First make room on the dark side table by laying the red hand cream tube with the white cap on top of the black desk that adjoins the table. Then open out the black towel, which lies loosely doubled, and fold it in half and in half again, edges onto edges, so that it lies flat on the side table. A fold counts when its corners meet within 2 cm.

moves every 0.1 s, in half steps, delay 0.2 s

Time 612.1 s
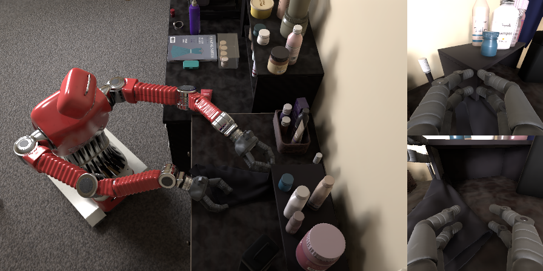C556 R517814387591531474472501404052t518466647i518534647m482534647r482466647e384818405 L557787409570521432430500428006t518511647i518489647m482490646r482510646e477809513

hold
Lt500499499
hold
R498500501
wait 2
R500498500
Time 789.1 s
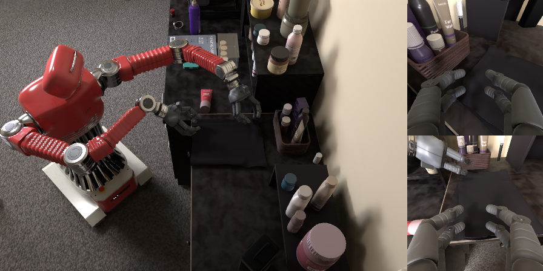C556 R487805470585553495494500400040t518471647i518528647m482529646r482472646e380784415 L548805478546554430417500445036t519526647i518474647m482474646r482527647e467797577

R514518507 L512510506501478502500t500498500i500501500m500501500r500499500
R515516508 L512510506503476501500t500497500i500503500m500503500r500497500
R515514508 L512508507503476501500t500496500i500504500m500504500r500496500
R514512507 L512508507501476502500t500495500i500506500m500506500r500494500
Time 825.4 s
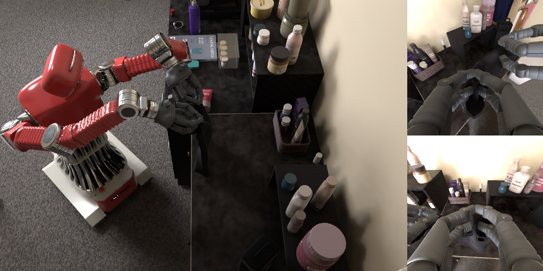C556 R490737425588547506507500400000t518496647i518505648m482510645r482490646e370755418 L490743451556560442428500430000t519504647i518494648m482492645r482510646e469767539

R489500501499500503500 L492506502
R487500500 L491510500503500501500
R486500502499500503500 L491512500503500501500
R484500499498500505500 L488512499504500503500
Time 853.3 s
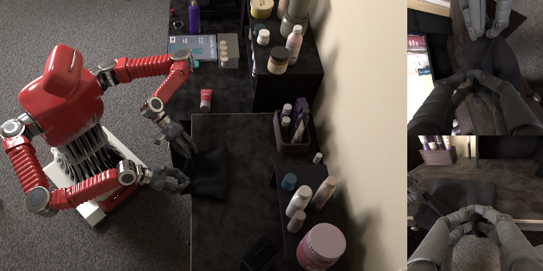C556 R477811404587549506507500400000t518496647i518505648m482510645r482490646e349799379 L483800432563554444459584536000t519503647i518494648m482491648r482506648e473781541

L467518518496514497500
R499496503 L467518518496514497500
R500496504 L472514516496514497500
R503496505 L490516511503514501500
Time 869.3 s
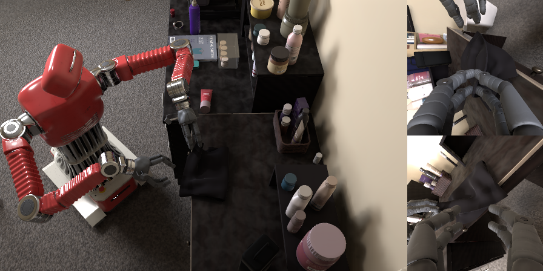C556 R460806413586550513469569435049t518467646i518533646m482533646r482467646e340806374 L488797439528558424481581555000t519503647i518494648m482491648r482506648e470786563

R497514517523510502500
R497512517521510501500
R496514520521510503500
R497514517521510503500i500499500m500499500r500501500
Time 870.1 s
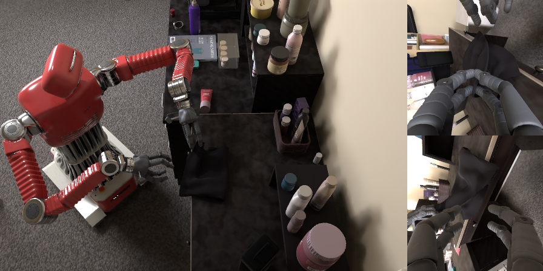C556 R459813420586548515458585469048t518467646i518532646m482532647r482468646e341815376 L488796439527558423481582554000t519503647i518494648m482491648r482506648e470786563

R498514519521510501500t500501500
R498514519521510501500
R499506512514506502500
hold
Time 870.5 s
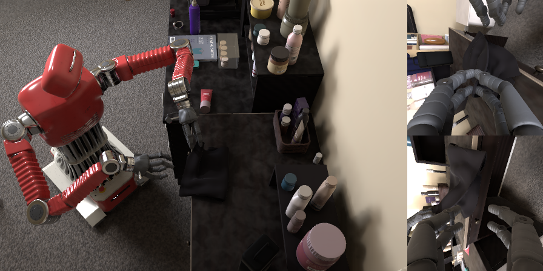C556 R458817424587547516455588487048t518468646i518532646m482532647r482468646e341821378 L488796439527558423481582554000t519503647i518494648m482491648r482506648e470786563

R498496501
hold
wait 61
R511500508499508498500
R522504514500516496500
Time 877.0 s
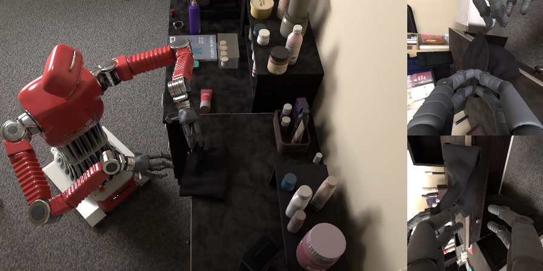C556 R458817425587547517454588491047t518468646i518532646m482532647r482468646e342823379 L488796439527558423481582554000t519503647i518494648m482491648r482506648e470786563

R526508518500518496500
R526508517500518496500
R526506517499518494500
R524506518499516494500
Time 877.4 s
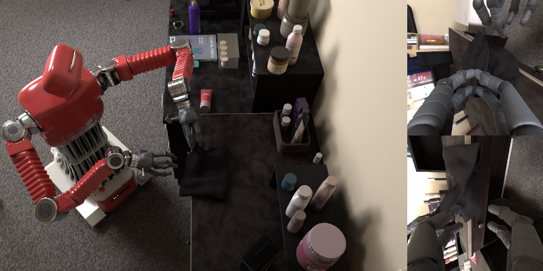C556 R463819427589545508455589496047t518468646i518532646m482532647r482468646e346825382 L488796439527558423481582554000t519503647i518494648m482491648r482506648e470786563

R523506516500516496500
R525506515500516496500
R530504512501510497500
R533500509499504498500e526494517
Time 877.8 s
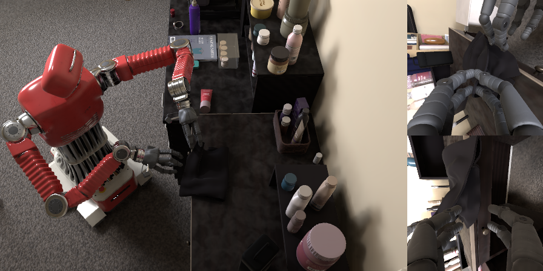C556 R469821430591541496459591502047t518468646i518532646m482532647r482468646e353829389 L488796439527558423481582554000t519503647i518494648m482491648r482506648e470786563

R534498506 Le499496503
R532500507500500500500
R525496506
R516496501
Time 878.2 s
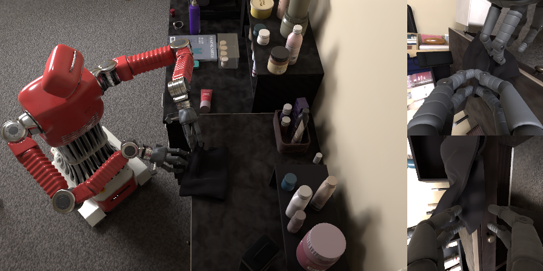C556 R476822432591541493460591503047t518468646i518532646m482532647r482468646e359829393 L489796439527558423481582554000t519503647i518494648m482491648r482506648e470785563

R513496500
R512496501
R508496503
hold
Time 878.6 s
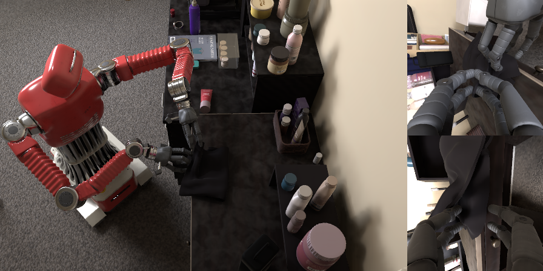C556 R480822432591541493459591503047t518468646i518532646m482532647r482468646e362827396 L488796439527558423481582554000t519503647i518494648m482491648r482506648e470785563

hold
hold
hold
hold
R498496501
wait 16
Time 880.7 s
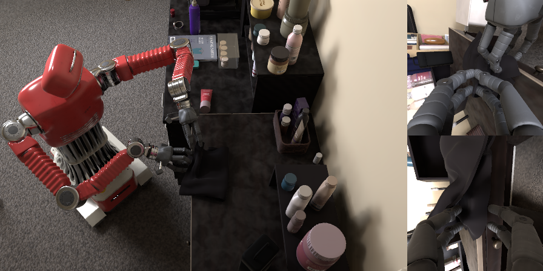C556 R481822432591541493460591503047t518468646i518532646m482532647r482468646e362827396 L488796439527558423481582554000t519503647i518494648m482491648r482506648e470785563

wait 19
R498494501500498500500t500501500i500499500m500499500r500501500
R497492499500496500500t500504500i500496500m500496500r500504500
R497490499500494500500t500505500i500495500m500495500r500505500
R496492500500494500500t500505500i500495500m500495500
R496492500500496500500t500505500i500495500m500495500r500505500
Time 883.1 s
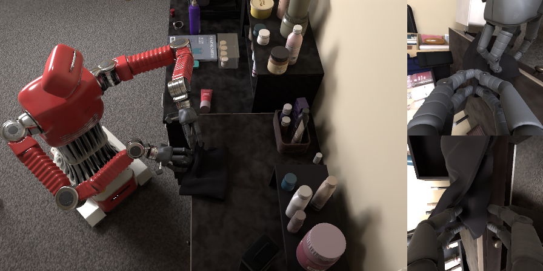C556 R481821432591541495459591502043t518470646i518530646m482530647r482470646e362827396 L488796439527558423481582554000t519503647i518494648m482491648r482506648e470785563

R496492502500496500500t500505500i500495500m500495500r500506500
R496490502500496500500t500505500i500495500m500495500
R496490500500496500500t500505500i500494500m500494500r500505500
R496490500t500505500r500505500
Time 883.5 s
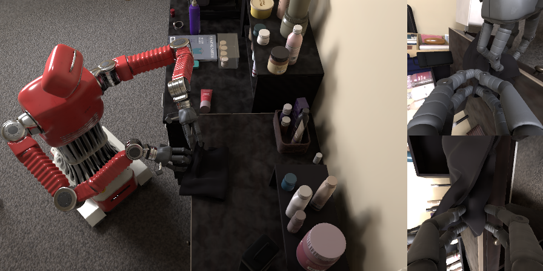C556 R480820432591541499459591501031t518477646i518524646m482524646r482476646e361826394 L488796439527558423481582554000t519503647i518494648m482491648r482506648e470785563

R496492500t500506500i500494500m500494500r500506500
R496496500
R496500500t500505500i500495500m500495500r500505500
R496502502t500505500i500495500m500495500r500505500
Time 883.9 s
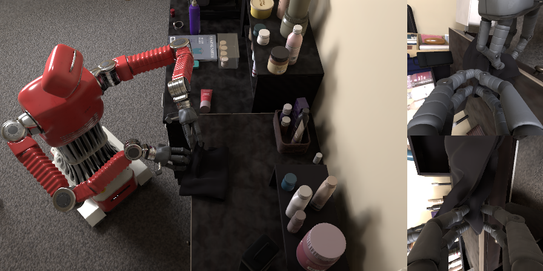C556 R480819432591541500459591500019t518483646i518519647m482518647r482482646e361825393 L488796439527558423481582554000t519503647i518494648m482491648r482506648e470785563

R496502502i500495500m500495500
R496500502t500505500i500495500m500495500r500505500
Rt500505500i500495500m500495500r500505500
Rt500505500i500495500m500495500r500505500
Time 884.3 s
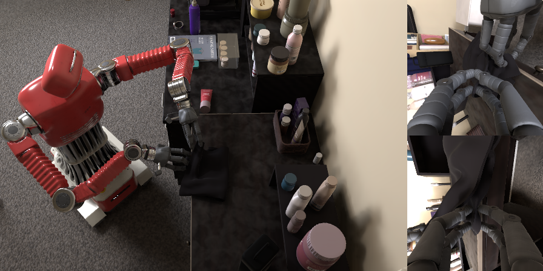C556 R479820432591541500459591500008t518489647i518513647m482513647r482487647e360826393 L488796439527558423481582554000t519503647i518494648m482491648r482506648e470785563

Rt500505500i500494500m500495500r500506500
Rt500506499i500493499m500494499r500506499
Rt500507499i500492499m500494500r500506500
Rt500503498i500496498m500493499r500507499
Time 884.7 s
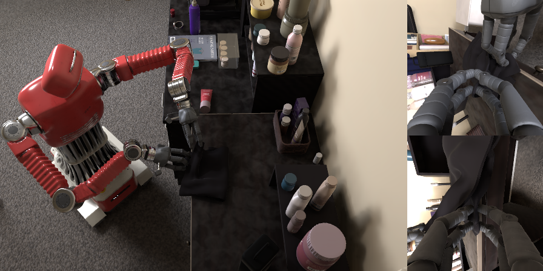C556 R479820432591541500459591500004t518491648i518512648m482509647r482490647e360826393 L488796439527558423481582554000t519503647i518494648m482491648r482506648e470785563

Rt500503498m500492499r500508499
Rt500506497i500493497m500494497r500506497
Rt500514494i500481492m500482491r500518491
Rt500523489i500469484m500470482r500530482
Rt500529483i500460475m500462474r500538474
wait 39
R496490502499498498500
R495484503499494498500
R494480501500492500500
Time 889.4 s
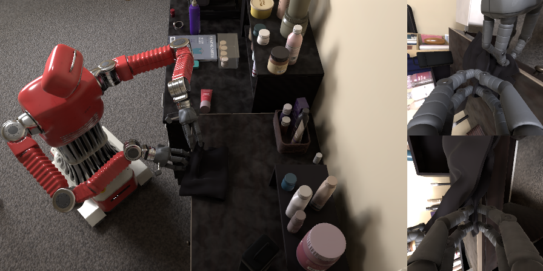C556 R479820432591541500459591500001t518493648i518510648m482507647r482492648e360826393 L488796439527558423481582554000t519503647i518494648m482491648r482506648e470785563

R494480501500492500500
R495480503500492500500
R493482503500492500500
R490488502500492500500
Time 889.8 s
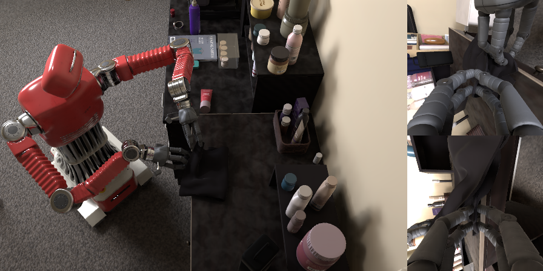C556 R478817432591540504460591498001t518493648i518510648m482507647r482492647e359824391 L488796439527558423481582554000t519503647i518494648m482491648r482506648e470785563

R486494502499492498500
R485496501499492498500
R485498501501492497500
R486498502501494497500
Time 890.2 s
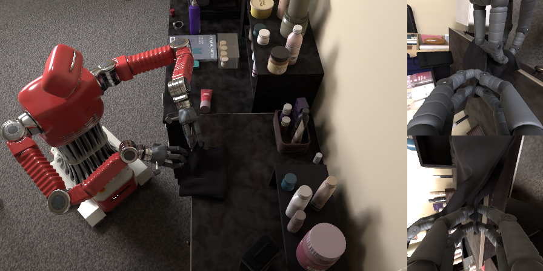C556 R476815433591540510460592496001t518493648i518510648m482507647r482492647e357823389 L488796439527558423481582554000t519503647i518494648m482491648r482506648e470785563

R484498503502494499500
R484496503500492500500
R486496502499492498500
R486496502501492497500r500536476
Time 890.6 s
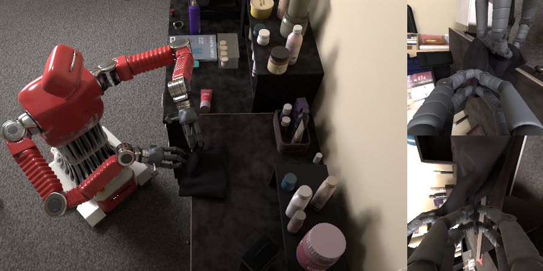C556 R473815433591539515462592494001t518493648i518510648m482507647r482492647e354824387 L488796439527558423481582554000t519503647i518494648m482491648r482506648e470785563

R485498505501492497500
R490496502
hold
hold
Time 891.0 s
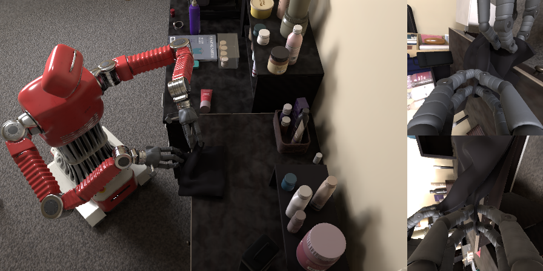C556 R470815434591537520464593492001t518493648i518510648m482507647r482493647e351825385 L488796439527558423481582554000t519503647i518494648m482491648r482506648e470785563

hold
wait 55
R498504501
R500514500
R501518502
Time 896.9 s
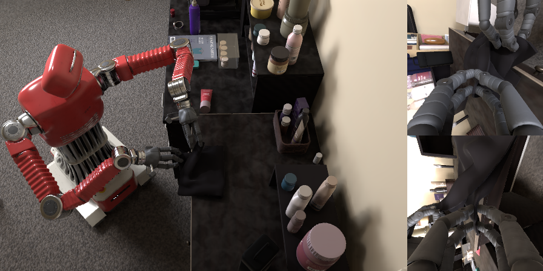C556 R470815434590537521464593492001t518493648i518510648m482507647r482493647e351825385 L488796439527558423481582554000t519503647i518494648m482491648r482506648e470785563

R501516502t500527484i500462476m500464476e497504499
R501508502t500520488i500470483m500473483r500527483
R502502499t500510495i500484493m500487494r500513494
R503498501t500498499i500499499m500502499r500498499
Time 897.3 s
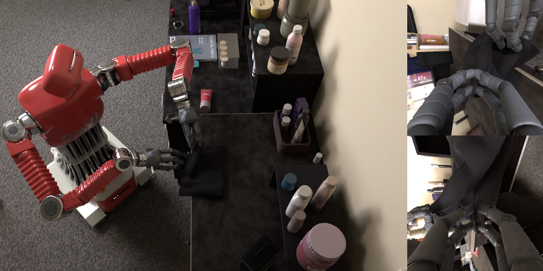C556 R470819434590537521464593492001t519493648i518510648m482507647r482493647e350827385 L488796439527558423481582554000t519503647i518494648m482491648r482506648e470785563

R503498501t500500499i500497499m500500499r500500499
R503496501t500497499i500500499m500504499r500497499
R504496503t500500498i500498498m500501499r500499499
R504496503t500497498i500502498m500505499r500496499
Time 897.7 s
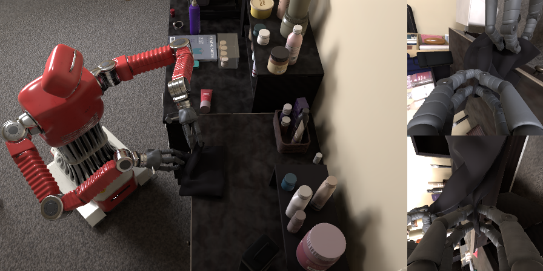C556 R471819434590537521464593492004t519490647i518511648m482509647r482491647e350827385 L488796439527558423481582554000t519503647i518494648m482491648r482506648e470785563

R504496500t500498499i500501498m500502500r500498500
R504496500t500495500i500505499m500505501r500495501
R504498500t500493501i500507501m500506501r500493501
R503504496t500491501i500510501m500509500r500490500 L491502504497498499500
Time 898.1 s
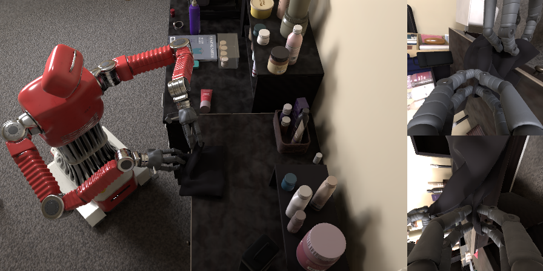C556 R472819434590537521464593492008t519487646i518512646m482513646r482488646e351826386 L488796439527558423481582554000t519503647i518494648m482491648r482506648e470785563

R502512490t500490501i500511501m500511500r500489500 L483510506497496499500
R503516488t500490500i500512500m500512500r500488500 L479512508497496499500
R505514487t500490500i500511500m500511500r500489500 L481512507497496499500
R505508487498504501500m500508500 L481512507497494499500
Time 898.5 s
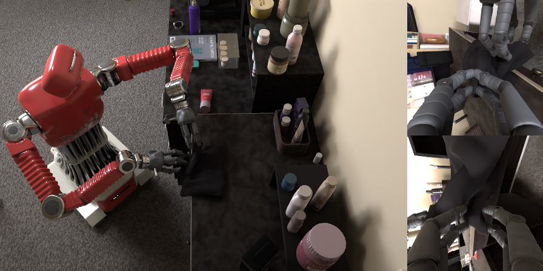C556 R473821433590537521464593492029t518477647i518522647m482522647r482478646e351827386 L486797440529556423481583553000t519503647i518494648m482491648r482506648e470786564

R504500485499506503500 L481512507
R504496485501506502500 L481512507497496499500
R503496483501506502500 L481512507497496499500
R502498481499508503500 L480514505497496499500
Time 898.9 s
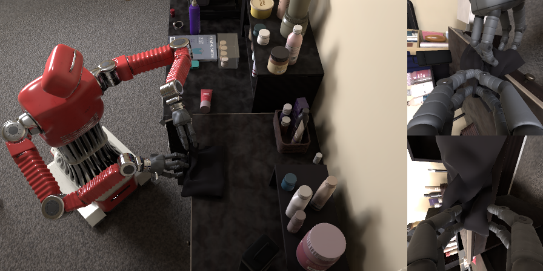C556 R474823429591538518462592493046t518468647i518531646m482531647r482469646e351828386 L483801441532555423479584551000t519503647i518494648m482491648r482506648e470787566

R504494480499508503500 L478514506499496498500
R504494485499506503500 L479514508499494498500
R504496485498506501500 L481512507
L489504505498498501500
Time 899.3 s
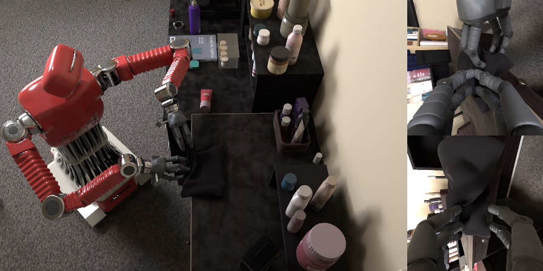C556 R475823425591540513460592495047t518468647i518531646m482532647r482468646e351827386 L478804442535553423478584549000t519503647i518494648m482491648r482506648e470788567

R499498498500502500500 L495500503
hold
hold
hold
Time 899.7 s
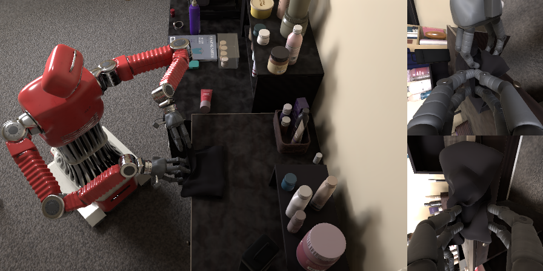C556 R476823423591540511460591495047t518468647i518531646m482532647r482468646e351827386 L476806443537553423477585548000t519503647i518494648m482491648r482506648e470789568

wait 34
Rt500500499
hold
hold
Rt500500501
Rt500500501
hold
hold
hold
hold
hold
hold
hold
hold
hold
hold
hold
hold
R498498501
R492500506
R486504509
R485502511
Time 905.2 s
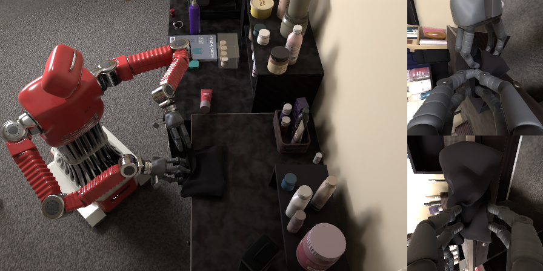C556 R475823423591540511460591495047t518468647i518531646m482532647r482468646e351827386 L476806443536553423477585548000t519503647i518494648m482491648r482506648e470789568

R485502511
R484502512
R483502510i500501500r500499500
R477496507
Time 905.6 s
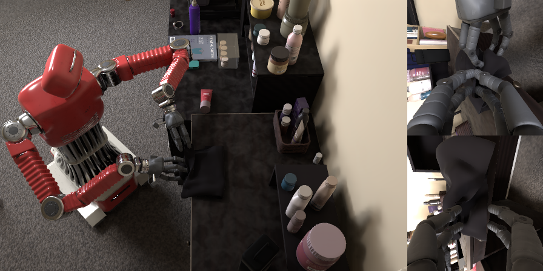C556 R472825425591540511460592495047t518468647i518531646m482532647r482468646e350829386 L476806443536553423477585548000t519503647i518494648m482491648r482506648e470789568

R468492502t500499500m500501500
R464490499
R463490497i500501500r500499500e474496483
R465492497m500501500
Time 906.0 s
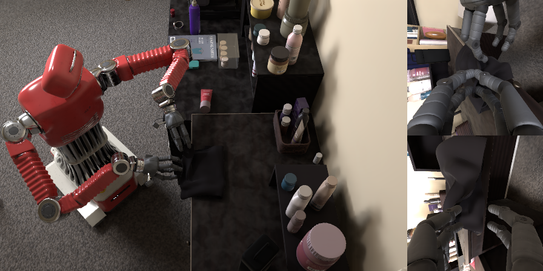C556 R466825426591540511460592495048t518468647i518532646m482532647r482468646e346830384 L476806443536553423477585548000t519503647i518494648m482491648r482506648e470789568

R468492498
R479494499
hold
hold
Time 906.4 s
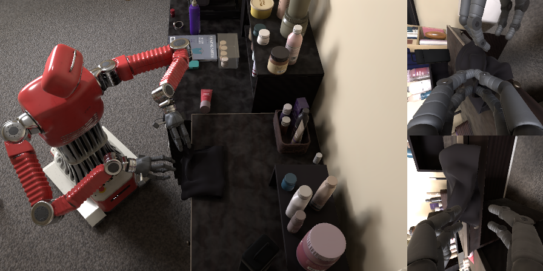C556 R460823425591540511460592495049t518467647i518533646m482533647r482467646e341830381 L476806443536553423477585548000t519503647i518494648m482491648r482506648e470789568

hold
hold
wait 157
R503498505502498495500t500497500i500503500m500503500r500497500 L497500504499502498500
R507500510503494488500t500498500i500502500m500502500r500499500 L494504507499504498500
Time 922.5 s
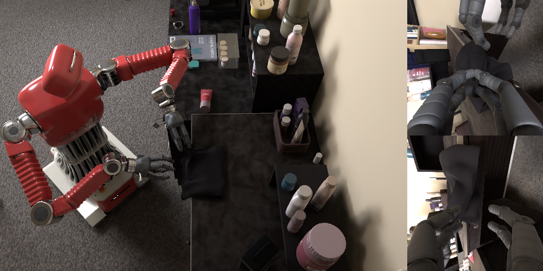C556 R459823425591540511460591495049t518467647i518533646m482533647r482467646e340830381 L476806443536553423477585548000t519503647i518494648m482491648r482506648e470789568

R510502513502494486500t500495500i500505500m500505500r500495500 L493506508498504501500
R510500511501494484500t500499500i500501500m500501500r500499500 L493506508498504501500
R510500511501494484500t500496500i500504500m500504500r500496500 L493506508499504498500
R511500510501494484500t500499500i500502500m500501500r500498500 L492506506499506498500
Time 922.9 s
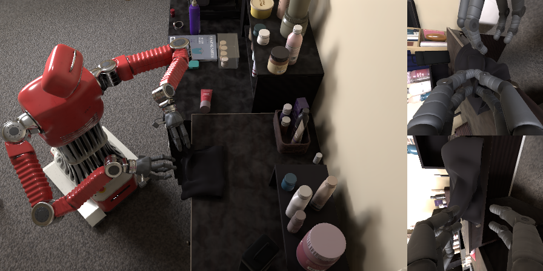C556 R461824427593533515468595495055t518464647i518536646m482536647r482464646e339834382 L475807444535552422479585548000t519503647i518494648m482491648r482506648e469790569

R514498511504492485500t500495500i500505500m500505500r500495500 L493506508497506499500
R516496510505492487500t500499500i500501500m500501500r500498500 L495506509497506499500
R516496510503494488500t500496500i500504500m500505500r500496500 L493506508498506501500
R518496509502492486500t500499500i500502500m500502500r500499500 L493508508500506500500
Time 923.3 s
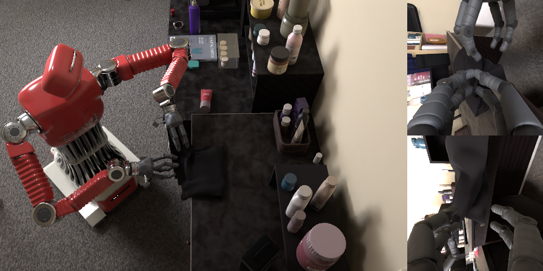C556 R464824430596521520479598496062t518461647i518539646m482539647r482461646e339839384 L474809445532551420482586547000t519503647i518494648m482491648r482506648e468792572

R517494508502492486500t500495500i500505500m500505500r500495500 L493508508499506498500
R516494506503494488500t500493500i500507500m500507500r500493500 L494506507497506499500
R521496508503496492500t500490500i500510500m500510500r500490500 L496502506
R527498510t500489500i500511500m500511500r500488500
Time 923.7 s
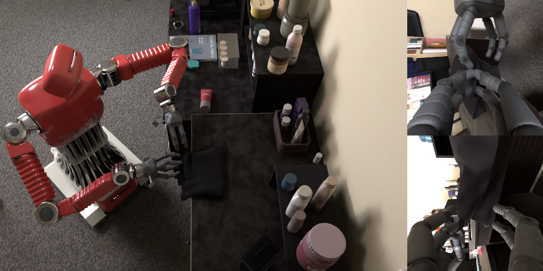C556 R468823431596511526489599497068t518457647i518542646m482542647r482458646e340841386 L473812447528550418484587547000t519503647i518494648m482491648r482506648e467793575

R529498510t500489500i500512500m500512500r500488500e527490510
R528496507t500488500i500512500m500512500r500488500
R518494505t500489500i500511500m500511500r500490500
Rr500493500
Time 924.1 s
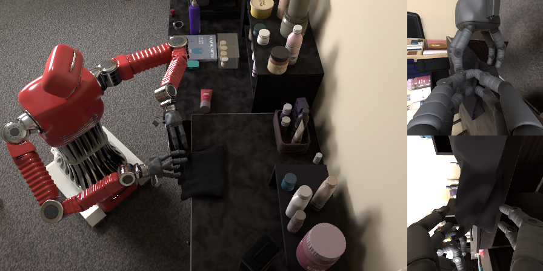C556 R475823433596509527491600498095t518444647i518555647m482555647r482445647e344840388 L472812447528550418484587547000t519503647i518494648m482491648r482506648e467793577

R498498501
Rt500500499
Rt500501500
hold
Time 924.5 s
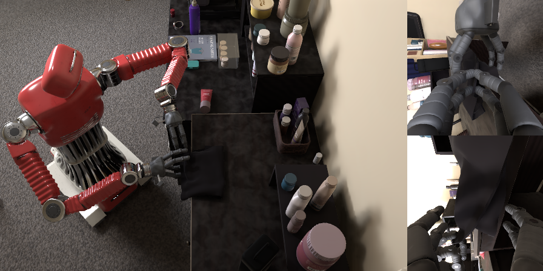C556 R476823433596509527491600498112t518435647i518564647m482564647r482436647e346839389 L473812447528550418484587547000t519503647i518494648m482491648r482506648e467793577

hold
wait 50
R509494500
R516492501t500501500i500499500m500499500r500501500
R512490503t500502500i500497500m500498500r500503500
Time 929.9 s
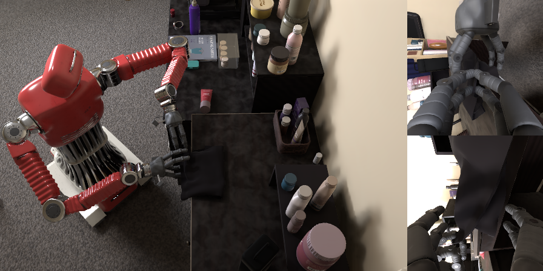C556 R476823433596509527491600498111t518436647i518564647m482564647r482436647e346839389 L473812447528550418484587547000t519503647i518494648m482491648r482506648e467793577

R504488500t500507501i500490502m500491502r500510502
R500486500t500502500i500498500m500499500r500502500
R498486501t500502500i500496500m500496500r500504500
R498486501t500509501i500485501m500485501r500515501
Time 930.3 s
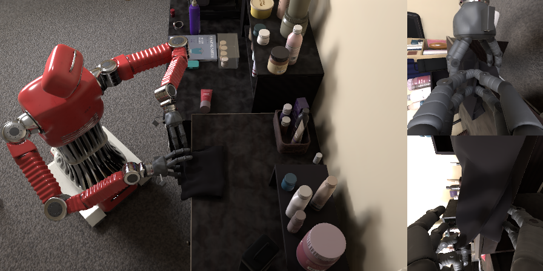C556 R479822433596509527491600498106t518439647i518561647m482562647r482439647e348837389 L473812447528550418484587547000t519503647i518494648m482491648r482506648e467793577

R497486499500502500500t500500499i500500499m500500499r500500499
R496488500t500502499i500500499m500500499r500500499
R494488501500502500500t500500499i500498499m500499499r500502499
R492488502t500512501i500482500m500482500r500518500
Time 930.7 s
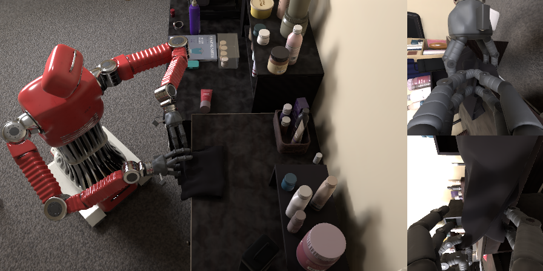C556 R479819433596509527491600498089t518446648i518551648m482551648r482450648e349836389 L473812447528550418484587547000t519503647i518494648m482491648r482506648e467793577

R490488502499502498500t500501500i500499500m500500499r500501500
R489488501499504498500t500502499i500500499m500501499r500499499
R489488501500504500500t500501499i500504499m500503499r500496499
R488488503500504500500i500499499m500497499r500501499
